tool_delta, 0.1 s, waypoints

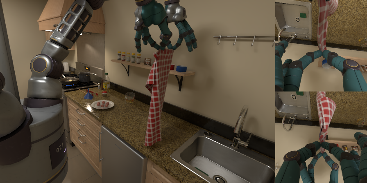R 122 -7 833, 43 77 47, -77 4 64, 0, tips 0 -16 232, 37 125 232, 0 12 235, -37 124 232. L 227 -11 963, 21 96 18, -77 5 63, 0, tips 0 18 231, 37 -125 232, 0 -8 234, -37 -124 232. Camera 669, 2 31 95, 100 -7 0

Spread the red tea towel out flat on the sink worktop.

R500502497501500504501t500512496i500500500m500482492r500501500 L501491499499499506500t500491496i500499499m500515493r500499499
